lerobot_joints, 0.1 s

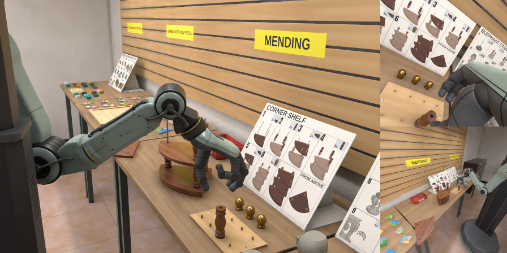R joints 105 14 109 8 -87 -11, -14 -549 159, 1 0 -100, -2 -100 0, 49, tips 19 22 148, 31 90 150, 8 91 150, -13 49 80. Torso joints 668. Base. Camera -854 -305 576, 94 -19 -29, -20 -98 0
{"j1.pos": 104.7, "j2.pos": 13.7, "j3.pos": 109.0, "j4.pos": 8.4, "j5.pos": -86.6, "j6.pos": -11.2, "grip.pos": 42, "thumb_x.pos": 19.3, "thumb_y.pos": 22.4, "thumb_z.pos": 148.4, "index_x.pos": 30.9, "index_y.pos": 89.9, "index_z.pos": 149.7, "middle_x.pos": 8.4, "middle_y.pos": 90.6, "middle_z.pos": 149.8, "ring_x.pos": -13.3, "ring_y.pos": 48.8, "ring_z.pos": 79.6, "t1.pos": 667.9, "forward.pos": 0.0, "left.pos": 0.0, "turn_left.pos": 0.0}

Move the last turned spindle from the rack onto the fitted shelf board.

{"j1.pos": 105.1, "j2.pos": 12.3, "j3.pos": 105.7, "j4.pos": 8.3, "j5.pos": -81.9, "j6.pos": -12.4, "grip.pos": 42, "thumb_x.pos": 19.3, "thumb_y.pos": 22.3, "thumb_z.pos": 148.4, "index_x.pos": 30.9, "index_y.pos": 89.5, "index_z.pos": 149.7, "middle_x.pos": 8.4, "middle_y.pos": 90.6, "middle_z.pos": 149.7, "ring_x.pos": -13.3, "ring_y.pos": 49.0, "ring_z.pos": 78.9, "t1.pos": 668.0, "forward.pos": 0.0, "left.pos": 0.0, "turn_left.pos": 0.0}
